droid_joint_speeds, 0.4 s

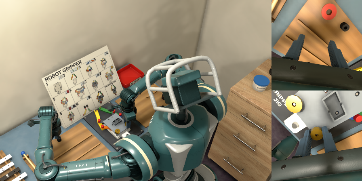R joints 87 21 -100 110 -96 80 -161, 366 -28 59, 0 0 -100, 94 -33 0, 24. L joints 83 60 -84 94 -93 90 -115, 479 337 108, 0 0 -100, 51 -86 0, 52. Torso joints 383. Base. Camera -429 694 1386, 51 -49 -71, -67 -74 3

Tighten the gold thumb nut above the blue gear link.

[-0.07, 0.01, 0.08, -0.01, -0.03, 0.07, 1.75, 0.87, 0.00, 0.00, 0.00, 0.00, 0.00, 0.00, 0.00, 0.52, 0.000, 0.000, 0.000, 0.000]
